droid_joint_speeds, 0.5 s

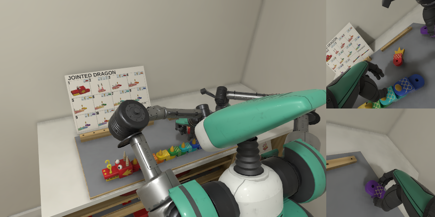R joints 143 54 -123 101 71 -90 107, 611 -341 56, 0 1 -100, 43 -90 -1, 33, tips 15 21 124, 24 70 125, 6 70 125, -10 43 56, -22 42 51. L joints 145 13 -108 108 78 -74 99, 526 -70 86, 4 -1 -100, -100 -1 -4, 31, tips 15 -23 124, 23 -70 125, 6 -70 125, -10 -41 64, -22 -39 58. Torso joints 81. Base. Camera -129 419 726, 75 -41 -53, -45 -89 6

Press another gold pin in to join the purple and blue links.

[0.11, 0.38, 0.16, 0.72, -0.13, 0.32, -0.72, 0.81, 0.000, 0.000, 0.000, 0.000, 0.000, 0.000, 0.000, 0.000, 0.000, 0.000, 0.000, 0.000, 0.000, 0.000, 0.000, -0.05, 0.45, -0.14, -0.17, -0.01, 0.22, -0.59, 0.68, 0.000, 0.000, 0.000, 0.000, 0.000, 0.000, 0.000, 0.000, 0.000, 0.000, 0.002, 0.001, -0.001, 0.000, 0.002, -0.005, 0.000, 0.000, 0.000]
